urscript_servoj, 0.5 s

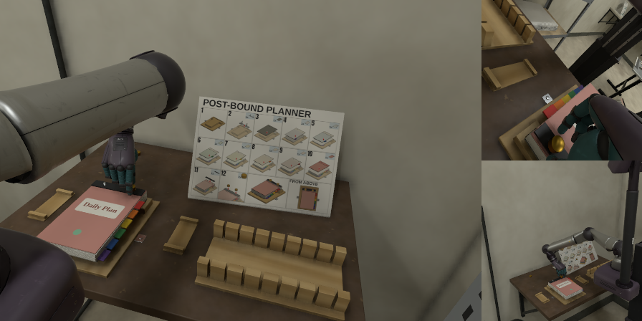R joints 15 92 64 56 116 -102 20, 549 63 82, 0 -1 -100, -95 -30 0, 19, tips 15 23 124, 15 70 126, 6 44 73, -10 41 63, -21 39 58. Torso joints 880. Base. Camera -56 -287 592, 84 9 -53, 15 -99 7
servoj([0.2614, 1.6012, 1.1130, 0.9805, 2.0320, -1.7859, 0.3489])
rq_move(205)
set_thumb([0.015, 0.023, 0.124])
set_index([0.015, 0.070, 0.126])
set_middle([0.006, 0.044, 0.073])
set_ring([-0.010, 0.041, 0.063])
set_little([-0.021, 0.039, 0.058])
set_torso([0.880])
set_base([0.000, 0.000, 0.0000])

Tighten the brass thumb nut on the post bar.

servoj([0.2284, 1.4540, 0.9692, 1.3950, 1.5849, -1.6210, -0.3265])
rq_move(206)
set_index([0.015, 0.069, 0.126])
set_middle([0.006, 0.044, 0.074])
set_ring([-0.010, 0.041, 0.065])
set_little([-0.021, 0.039, 0.060])
set_base([0.000, 0.000, 0.0004])
